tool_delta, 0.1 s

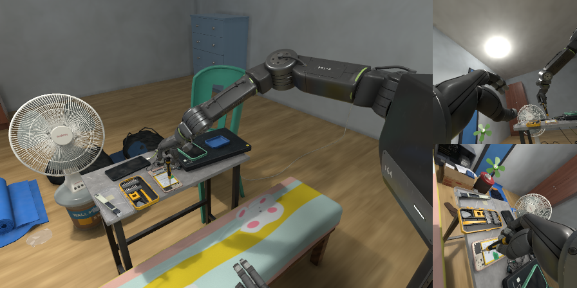R -160 500 730, -5 100 7, -97 -7 23, 6, tips 14 30 104, 20 49 105, 6 48 104, -9 36 47, -18 35 42. L 59 491 328, -44 19 88, 43 90 1, 40, tips 13 -13 104, 20 -66 105, 5 -66 105, -9 -34 56, -18 -33 50. Camera 602, 0 50 87, 100 0 0

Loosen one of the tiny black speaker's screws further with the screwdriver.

R499500502497504455494t500517494i498490496m499491496r500499500l500500500 L500500500500500500499t500500500i500500500m500500500r500500499l500500500
